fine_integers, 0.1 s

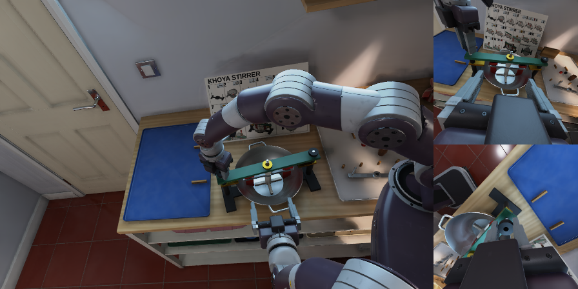R 569 -232 183, 0 0 -100, 97 -24 0, 31. L 381 -131 228, 29 -87 -40, -95 -32 0, 94. Base. Camera 339 147 937, 29 -52 -80, -95 -26 -18
56922,-23197,18349,-24701,-19372,9,3105,38119,-13051,22820,17828,-12837,11735,9400,0,0,0

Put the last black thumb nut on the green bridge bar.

57025,-23257,18324,-24703,-19372,9,0,38135,-13046,22815,17828,-12839,11738,9400,9,3,2
